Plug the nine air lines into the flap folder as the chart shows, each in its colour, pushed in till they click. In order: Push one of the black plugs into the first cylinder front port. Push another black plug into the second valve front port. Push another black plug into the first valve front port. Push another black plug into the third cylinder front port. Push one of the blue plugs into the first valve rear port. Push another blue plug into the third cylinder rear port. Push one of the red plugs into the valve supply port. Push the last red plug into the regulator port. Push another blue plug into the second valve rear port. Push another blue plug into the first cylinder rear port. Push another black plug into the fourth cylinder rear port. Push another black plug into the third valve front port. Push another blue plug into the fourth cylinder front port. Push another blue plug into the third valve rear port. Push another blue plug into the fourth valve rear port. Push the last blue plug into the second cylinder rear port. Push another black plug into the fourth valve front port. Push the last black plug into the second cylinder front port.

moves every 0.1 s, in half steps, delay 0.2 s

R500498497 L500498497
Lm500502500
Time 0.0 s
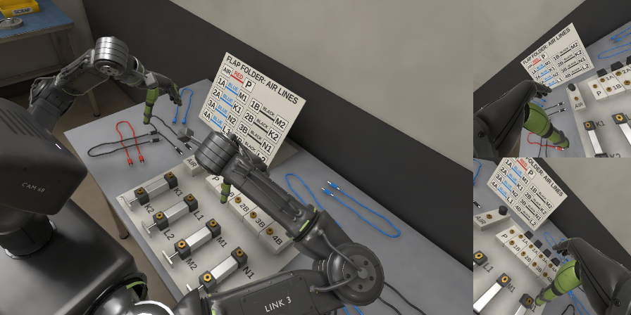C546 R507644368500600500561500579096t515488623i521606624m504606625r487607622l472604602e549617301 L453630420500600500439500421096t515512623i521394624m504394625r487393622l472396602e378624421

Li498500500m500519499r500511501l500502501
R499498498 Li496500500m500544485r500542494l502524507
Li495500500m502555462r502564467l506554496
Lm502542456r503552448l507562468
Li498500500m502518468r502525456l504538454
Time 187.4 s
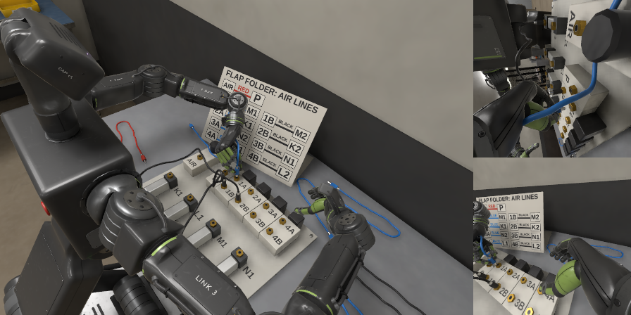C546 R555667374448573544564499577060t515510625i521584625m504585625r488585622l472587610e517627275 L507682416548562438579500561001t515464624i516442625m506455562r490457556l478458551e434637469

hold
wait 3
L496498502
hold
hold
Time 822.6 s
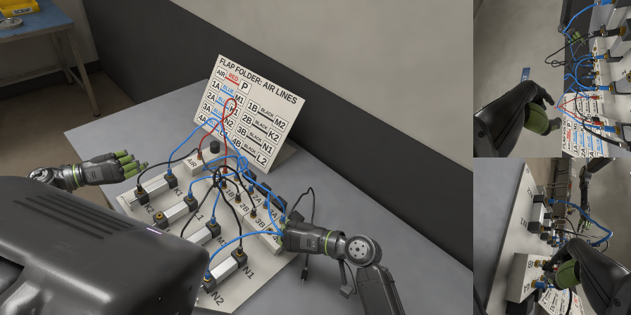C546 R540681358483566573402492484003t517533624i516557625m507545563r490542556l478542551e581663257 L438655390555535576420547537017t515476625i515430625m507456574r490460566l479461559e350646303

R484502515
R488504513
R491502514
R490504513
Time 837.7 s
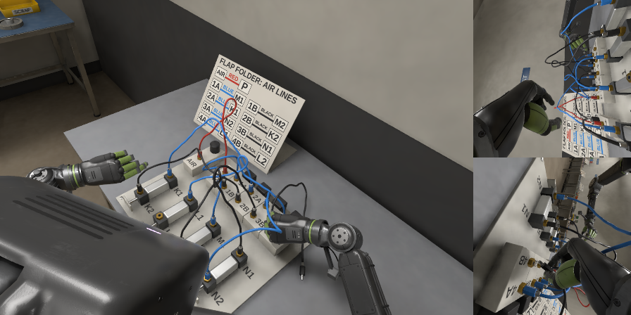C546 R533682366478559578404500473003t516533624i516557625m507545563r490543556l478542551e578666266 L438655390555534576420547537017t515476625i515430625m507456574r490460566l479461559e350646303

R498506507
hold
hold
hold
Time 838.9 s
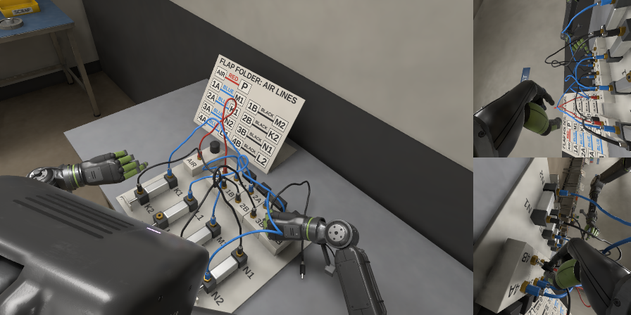C546 R533684369478559578404500473003t516533624i516557625m507545563r490543556l478542551e576667269 L438655390555534576420547537017t515476625i515430625m507456574r490460566l479461559e350646303

R501502497
R499504498
R499504498
R501502497
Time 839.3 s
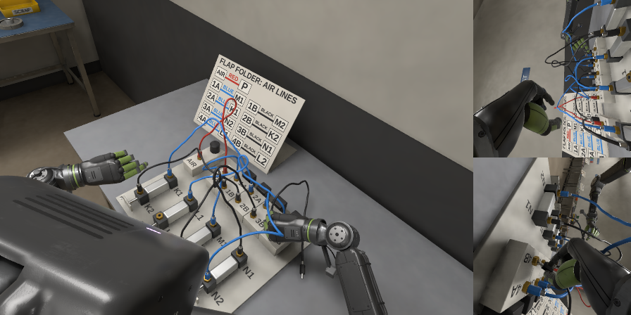C546 R533685368478559578404500473003t516533624i516557625m507545563r490543556l478542551e576667268 L438655390555534576420547537017t515476625i515430625m507456574r490460566l479461559e350646303

R501502497
hold
hold
Rt501516495i503483494
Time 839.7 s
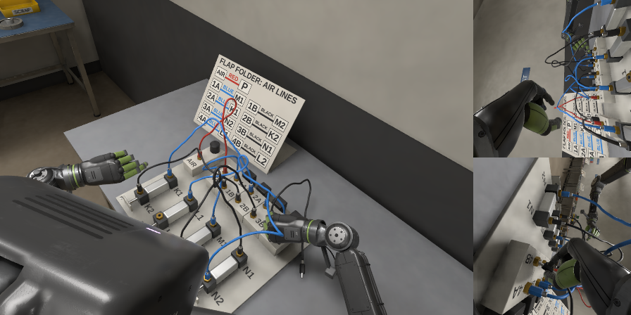C546 R533686368478558578404500473002t516534624i516556625m507545563r490543556l478542551e576668267 L438655390555534576420547537017t515476625i515430625m507456574r490460566l479461559e350646303

Rt501517494i503482493
Rt501514496i503485495
Ri503485494
hold
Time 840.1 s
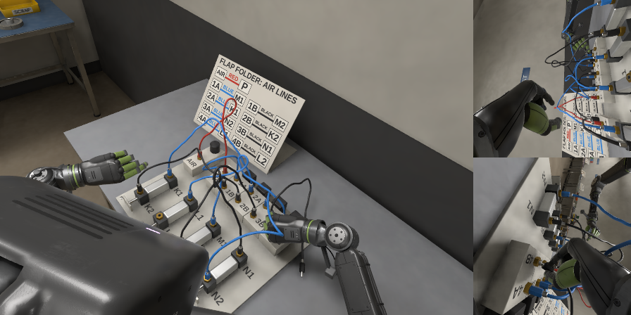C546 R533686368478559578404500473002t516534624i516556626m507545563r490543556l478542551e576668267 L438655390555534576420547537017t515476625i515430625m507456574r490460566l479461559e350646303

Rt501515495i502483493
hold
Rt502519493i503481492
Rt502514495i503485494
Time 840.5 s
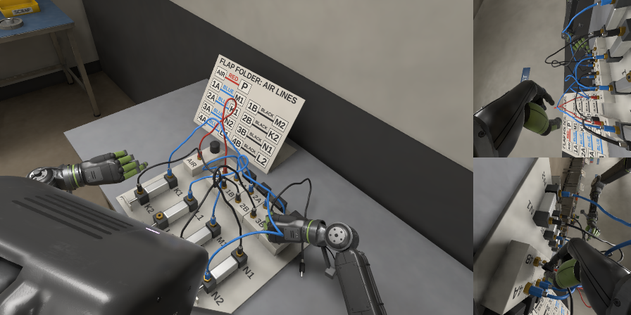C546 R533686368478559578404500473002t516534624i516556625m507545563r490543556l478542551e576668267 L438655390555534576420547537017t515476625i515430625m507456574r490460566l479461559e350646303

Rt502516494i503484493
Rt501514495i502485494
Rt501516495i502484494
Rt501514495i502485494
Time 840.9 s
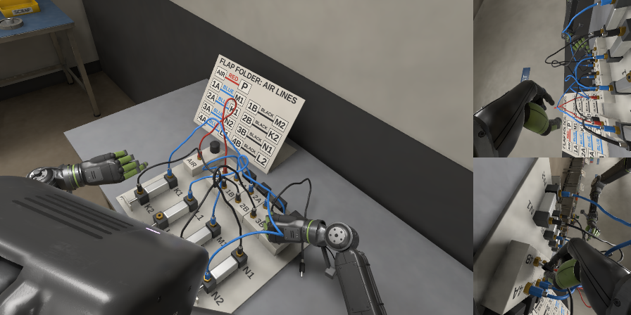C546 R533686368478559578404500473002t516534624i516556625m507545563r490543556l478542551e576668267 L438655390555534576420547537017t515476625i515430625m507456574r490460566l479461559e350646303

Ri503485494
Rt502516495i503483493
hold
Rt502514496i503485495
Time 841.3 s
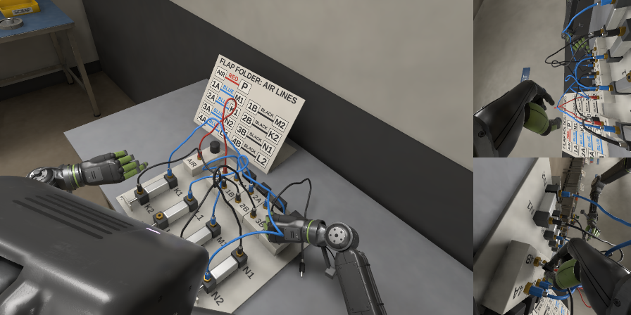C546 R533686368478559578404500473002t516534624i516556625m507545563r490543556l478542551e576668267 L438655390555534576420547537017t515476625i515430625m507456574r490460566l479461559e350646303

hold
hold
Rt501517494i502481492
Rt502520492i503478490
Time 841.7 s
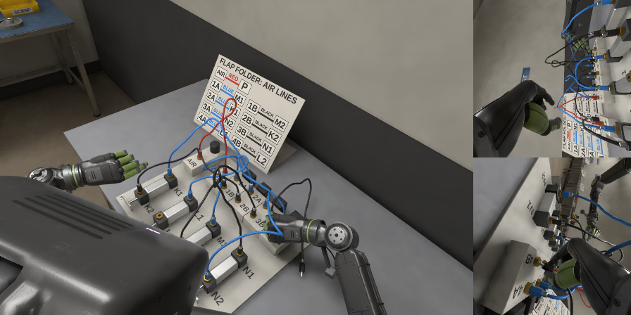C546 R533686368478559578404500473002t517534624i517557626m507545563r490543556l478542551e576668267 L438655390555534576420547537017t515476625i515430625m507456574r490460566l479461559e350646303

Rt502523491i505476489
Rt503526489i506473486
Rt502518494i504481492m500500499r500500499
Rt501513496i503485494
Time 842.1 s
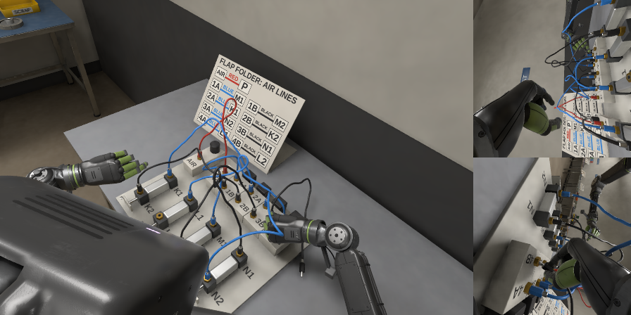C546 R533686368478559578404500473002t516534624i516556626m507545563r490543556l478542551e576668267 L438655390555534576420547537017t515476625i515430625m507456574r490460566l479461559e350646303

Rt501515495i501483493
Rt500518493i497479490
Rt503521492i502476489
Rt502513496i501484494
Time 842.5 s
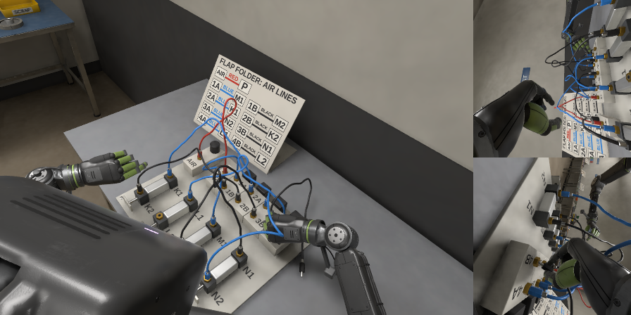C546 R533686368478559578404500473002t516534624i517557626m507545562r490543556l478542551e576668267 L438655390555534576420547537017t515476625i515430625m507456574r490460566l479461559e350646303

Rt502515495i501483493
Rt502514495i503485494
R499498498
R499498496507500502500
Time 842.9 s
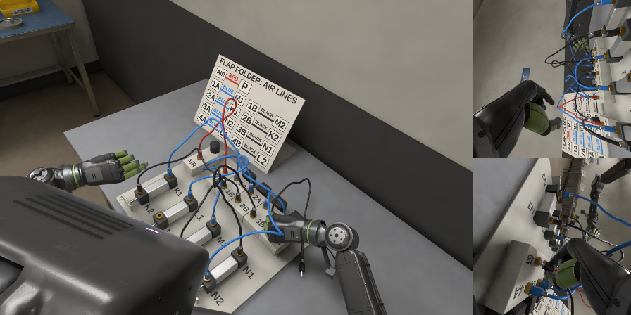C546 R533686368478559578404501473002t516534624i516557626m507545562r490543555l478542551e576668267 L438655390555534576420547537017t515476625i515430625m507456574r490460566l479461559e350646303

R500500494515500501500
R501502491523500499500
R503502490526500501500
R500504489528500500500t502516495i502483493m500500501
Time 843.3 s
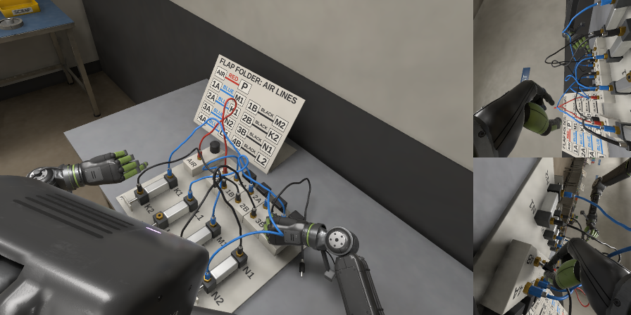C546 R533686368478553582404502473002t516534624i517556626m507545562r490543555l478542551e575669265 L438655390555534576420547537017t515476625i515430625m507456574r490460566l479461559e350646303

R500506489528500500500t503519493i503480491
R501506491524500501500t503516495i503484494
R501506491522500500500t503519493i503481492
R501506491517500500500t503522492i503478490
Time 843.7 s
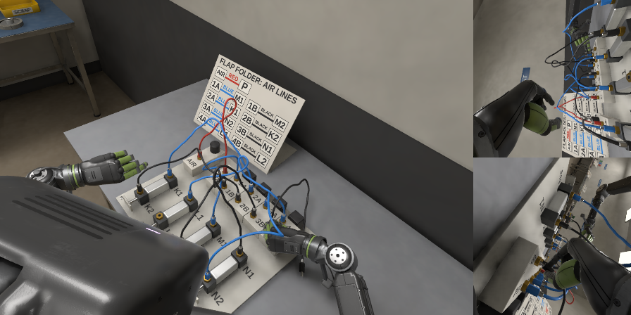C546 R533686366478534591404507474002t516533624i517556625m507545563r490543555l478542551e571672258 L438655390555534576420547537017t515476625i515430625m507456574r490460566l479461559e350646303

R500504494513500499500t504526490i505475488
Rt504528488i506472486
Rt504531486i506470483
R501502497
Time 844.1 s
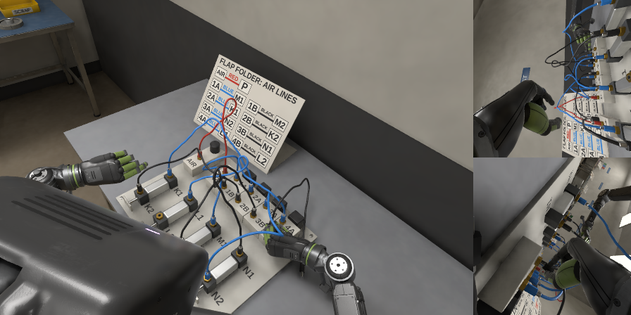C546 R533686365478523595404510475002t516534624i516556625m507545563r490543555l478542551e567675253 L438655390555534576420547537017t515476625i515430625m507456574r490460566l479461559e350646303

hold
hold
hold
R500504496
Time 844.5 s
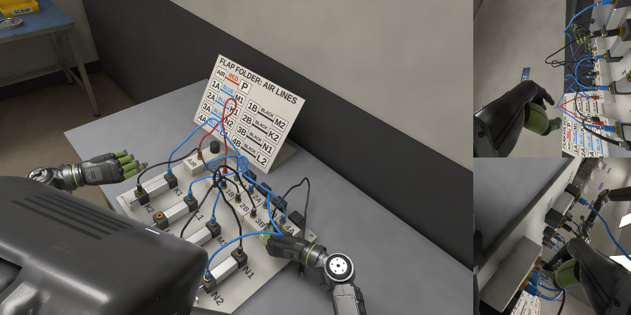C546 R533686365478523595404510475002t517534624i516556625m507545563r490543555l478542551e566675253 L438655390555534576420547537017t515476625i515430625m507456574r490460566l479461559e350646303

R500504494
R499504492
R499504492498498501500
R500504494491500499500
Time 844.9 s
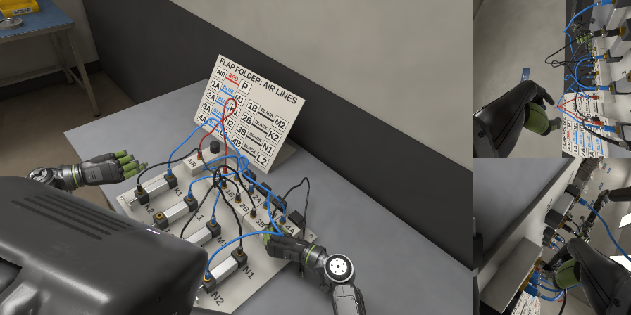C546 R533687365478523595404511475002t516534624i516556625m507545563r490543555l478542551e566675253 L438655390555534576420547537017t515476625i515430625m507456574r490460566l479461559e350646303

R499502498481502496500
R499500498476502494500
R501498497476502492500
R501498497476502494500
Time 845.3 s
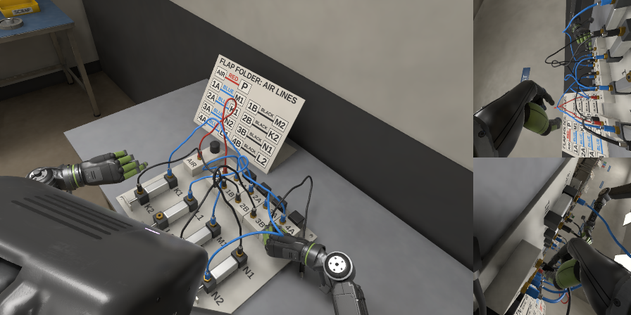C546 R533687365479531593404510475002t515534624i516556625m507545563r490543555l478542551e568674253 L438655390555534576420547537017t515476625i515430625m507456574r490460566l479461559e350646303

R500498496477502496500
R500500496486500497500
R500502496493500498500t506530486i506470484
hold
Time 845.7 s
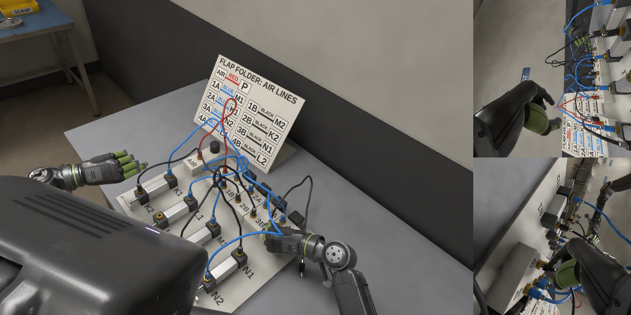C546 R533687365482546587404510475002t515534624i516556625m507545563r490543555l478542551e574670258 L438655390555534576420547537017t515476625i515430625m507456574r490460566l479461559e350646303

R500502496497500499500
hold
hold
R500504496493500503500
R501508497485500506500
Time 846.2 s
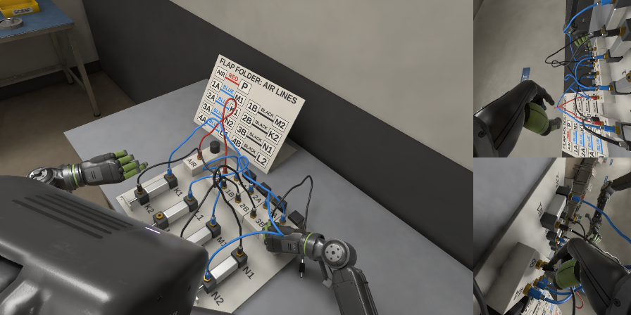C546 R533687365483547587404510475002t516534624i516556625m507545563r490543555l478542551e574670259 L438655390555534576420547537017t515476625i515430625m507456574r490460566l479461559e350646303

R501510497481500505500
R501514497483500507500
R501518497488500507500t508530486
R502522495490500508500
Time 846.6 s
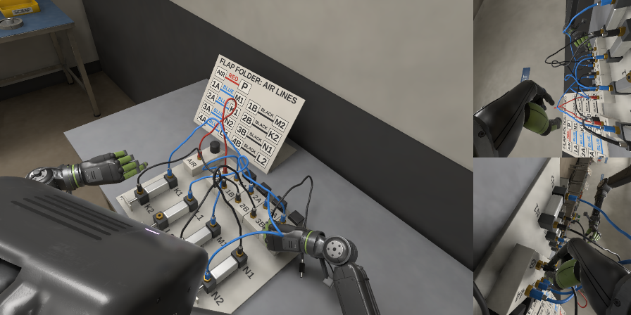C546 R533687365481552583403505475002t514534624i516556625m507545563r490543555l478542551e575669261 L438654390555534576420547537017t515476625i515430625m507456574r490460566l479461559e350646303

R502526495493500509500
R501526497493498509500
R501522497494498507500t506530487
hold
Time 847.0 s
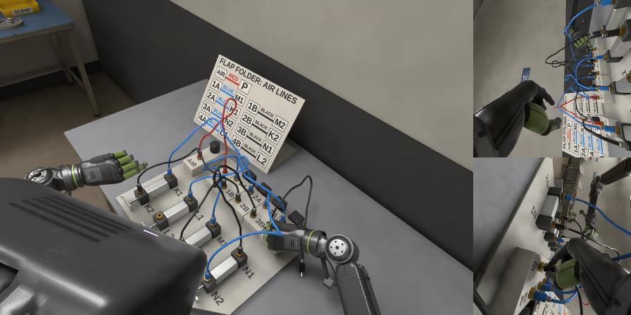C546 R533688365478554581403498475001t513535624i516556625m507545563r490543555l478542551e574670261 L438654390555534576420547537017t515476625i515430625m507456574r490460566l479461559e350646303

hold
hold
R500508500
R500502500
R500496500
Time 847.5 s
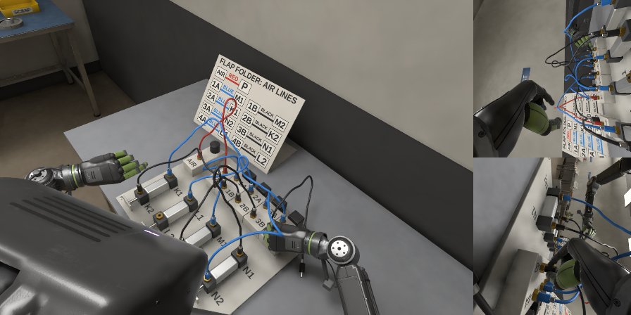C546 R533690365476554580403494475001t511535623i516556625m507545563r490543555l478542551e573670261 L438654390555534576420547537017t515476625i515430625m507456574r490460566l479461559e350646303

R500494500
hold
Rt506523491i505476489m500500499
R499496498t505515495i503484494r500501499
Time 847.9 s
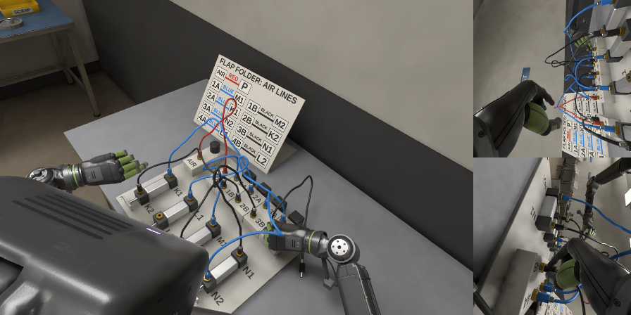C546 R533689365476556579403494475001t513535624i516556625m507545563r490543555l478542551e574670262 L438655390555535576420547537017t515476625i515430625m507456574r490460566l479461559e350646303

Rt504514496i503486495r500501500
Rt503511497i502489496
R499500498t501504499i500496499r500499500
R501502497t499500500i499501500
R501502497t500498500i499503500
R502502495t500496499i499505499
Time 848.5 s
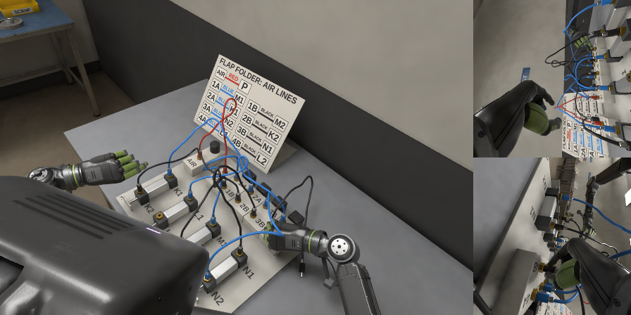C546 R533689365476556579403494475003t513533624i517557626m507545562r490543556l478542551e574670262 L438655390555534576420547537017t515476625i515430625m507456574r490460566l479461559e350646303

R507496474t501492500i498509499m500500502r500499502l500498504
R516490453497500499500t502494500i499508500m500499507r500498506l500499503
R526490445493502498500t501498500i499504500m500497507r500499505l501498506
R533492446489502500500t501501500m499499507r500499503l500499502
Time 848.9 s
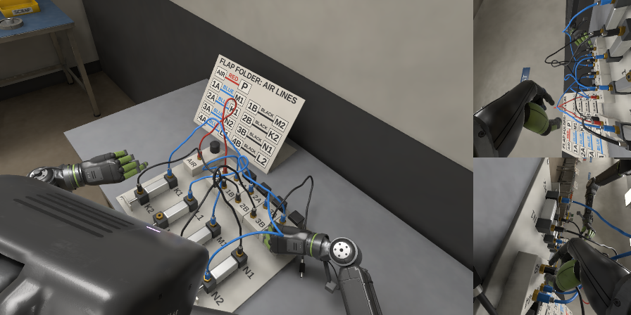C546 R534689361476556579403494475012t513527624i515564625m507545563r490542557l478541552e575669260 L438655390555535576420547537017t515476625i515430625m507456574r490460566l479461559e350646303

R534494455482504498500i500499500m499501504r500500505l500500502
R527494466480504497500m499501504l500500502
R515494479487502499500m500500502r500500504
Rm500500502
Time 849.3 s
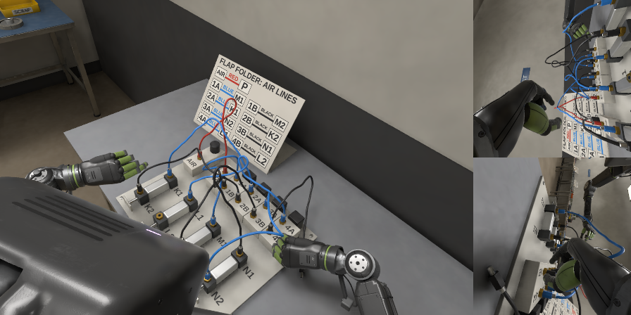C546 R541688350479564574403493478013t515527624i515567625m506544571r490540563l478540556e580664250 L438654390555534576420547537017t515476625i515430625m507456574r490460566l479461559e350646303

Rm500500502l500500502
hold
R501498497498500501500
R509496490487502499500l501499501
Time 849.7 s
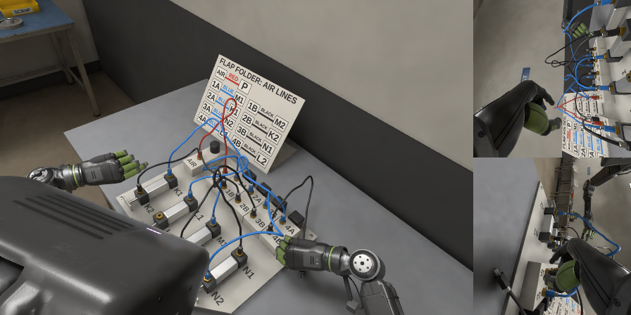C546 R542688349479567571403492479013t515527624i515567625m506543574r490540566l478540559e582662249 L438655390555534576420547537017t515476625i515430625m507456574r490460566l479461559e350646303

R517496483478506498500
R521496481471506498500
R520496486469506497500
R517496489469506497500
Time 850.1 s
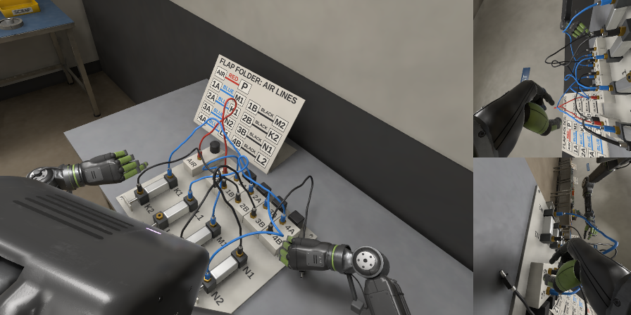C546 R545688346481575563402491482013t515527624i515567625m506543574r490540566l479539560e584659250 L438655390555534576420547537017t515476625i515430625m507456574r490460566l479461559e350646303

R516498492469506497500
R516500492469506497500
R516502492469506497500
R514502492470506499500
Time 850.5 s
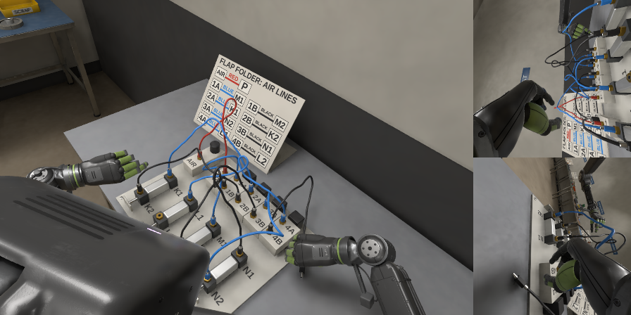C546 R549688344485589544401489489013t515527624i515567625m506543574r490540566l479539560e589654254 L438655390555534576420547537017t515476625i515430625m507456574r490460566l479461559e350646303

R514502492471506498500
R515504494473506498500
R516504496473506498500
R513502499471504498500
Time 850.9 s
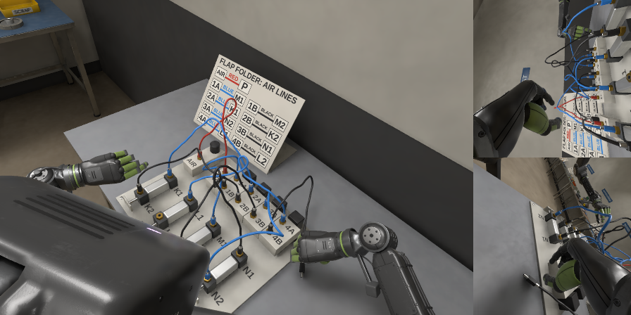C546 R553689341488596524401489496013t515527624i515567625m506543574r490540566l479539560e590651261 L438655390555535576420547537017t515476625i515430625m507456574r490460566l479461559e350646303

R510498503471504496500
R508496505473506496500
R507496508473506498500
R504496511473506498500
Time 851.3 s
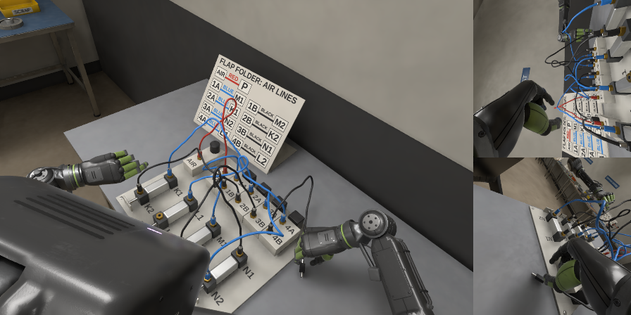C546 R555690341491600503400491502013t515527624i515567625m506543574r490540566l479539560e590651269 L438655390555535576420547537017t515476625i515430625m507456574r490460566l479461559e350646303

R502494512473506498500
R501496513471506498500
R499502515471506496500
R499512513473504496500
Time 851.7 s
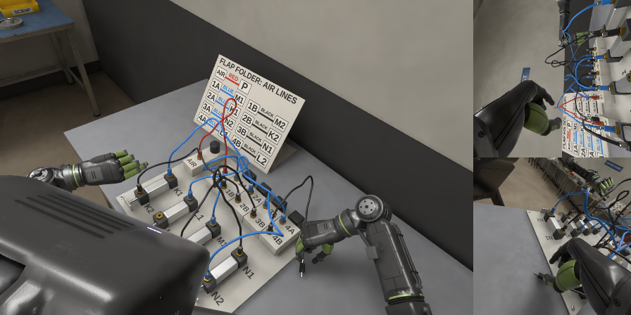C546 R557689343492598482401493509013t515527624i515567625m506543574r490540566l479539560e588651278 L438655390555534576420547537017t515476625i515430625m507456574r490460566l479461559e350646303

R498522511473504498500e483494545
R499536509471506498500
R502542506473506498500e479498540
R500528500484504498500
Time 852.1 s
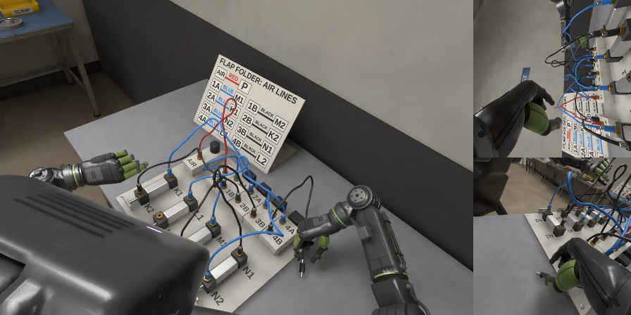C546 R556693345493592462401498513013t515527624i515567625m506543574r490540566l479539560e583651289 L438655390555535576420547537017t515476625i515430625m507456574r490460566l479461559e350646303

R499508498
hold
hold
hold
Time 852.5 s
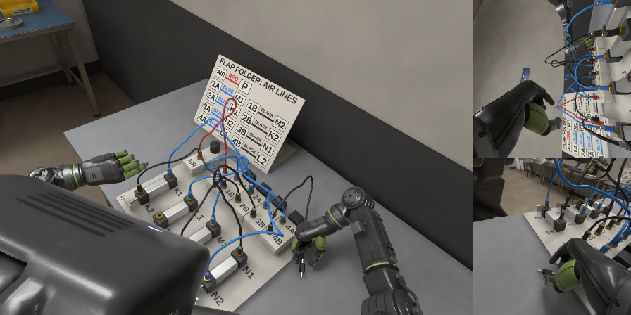C546 R556698346493588452401500516013t515527624i515567625m506543574r490540566l479539560e581651294 L438655390555534576420547537017t515476625i515430625m507456574r490460566l479461559e349646303

hold
R501514497
R501528497
R499524498
R499512498
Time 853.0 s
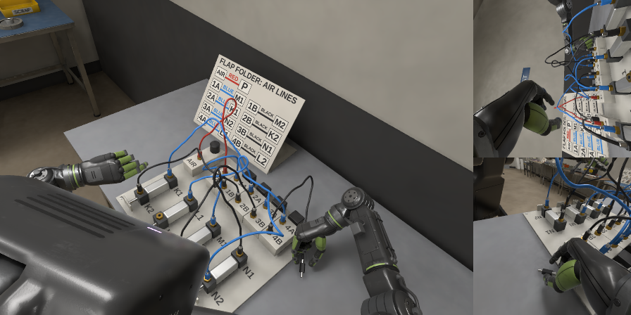C546 R557699346493588453401500516013t515527624i515567625m506543574r490540566l479539560e580651294 L438655390555535576420547537017t515476625i515430625m507456574r490460566l479461559e349646303

R499508498
R499506498
R499502498
R499500498
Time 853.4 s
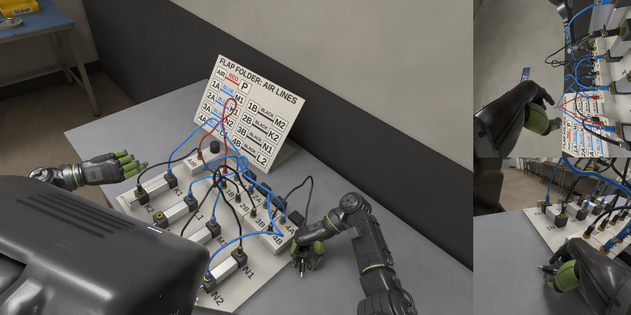C546 R557704345493588453401500516013t515527624i515567625m506543574r490540566l479539560e579652295 L438655390555534576420547537017t515476625i515430625m507456574r490460566l479461559e349646303

Rt500504500i500495500
hold
Ri500495500
Rt500503500i500495500
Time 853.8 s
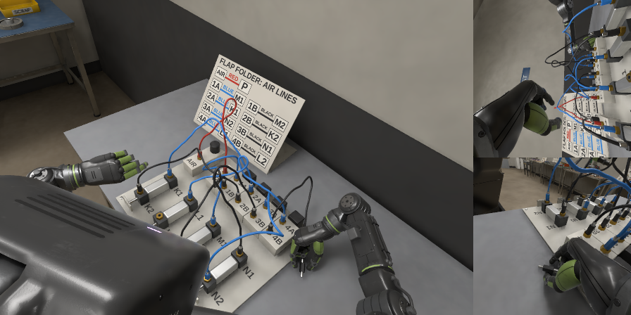C546 R557704346493588453401500516010t515529624i515564626m506543574r490540566l479539560e579653295 L438655390555534576420547537017t515476625i515430625m507456574r490460566l479461559e349646303

Rt500503500i500495500
Rt500503500i501494500
Rt500503500
Rt501510497i502488496m500500499r500500499l500501499
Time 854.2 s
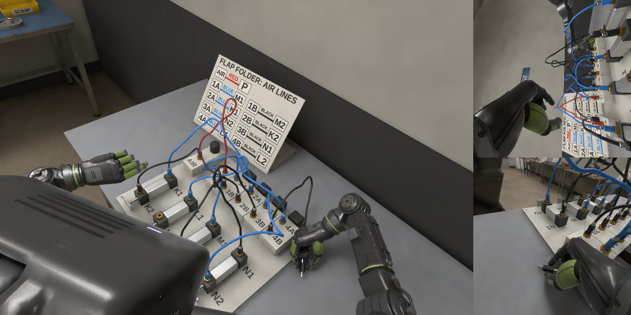C546 R556704346493588453401500516005t515532624i516559626m506543574r490540566l479539560e579653295 L438655390555534576420547537017t515476625i515430625m507456574r490460566l479461559e349646303

Rt502522492i504478490m500500497r500500497l500500497
Rt504531486i506469483l501500497
Ri506471484m500500497r500500497l501500497
Rt504531486i506470484m500500497r500500497l501501497
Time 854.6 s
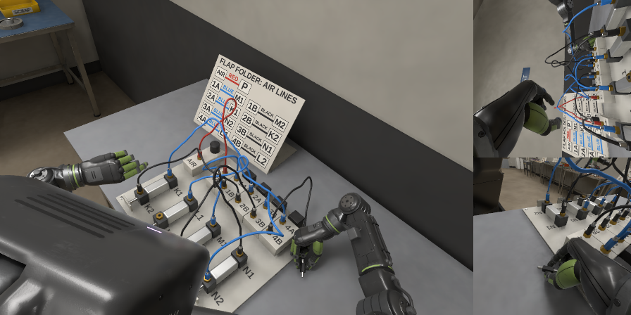C546 R556704346493588453401500516002t515533624i516556626m506543573r490540565l479539559e579653295 L438655390555534576420547537017t515476625i515430625m507456574r490460566l479461559e349646303

Rm500500497
Rm500500497r500500497l500500498
Rt504532486i506469483m500500497r500500497l500500498
hold
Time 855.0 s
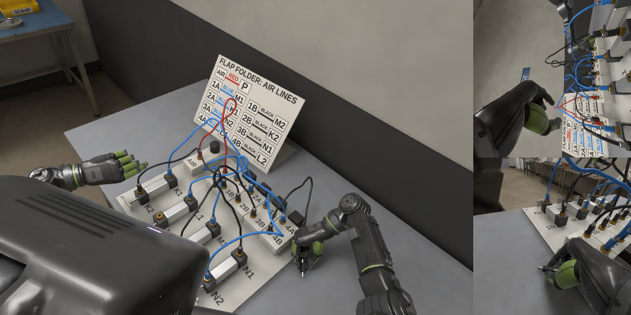C546 R557704346493588453401500516001t514534624i516556625m506544569r490540561l479540555e579653295 L438655390555534576420547537017t515476625i515430625m507456574r490460566l479461559e349646303

Ri506468483m500500497r500501498l500501498
hold
Rm500500497
Rm500501498r499501499l500501499
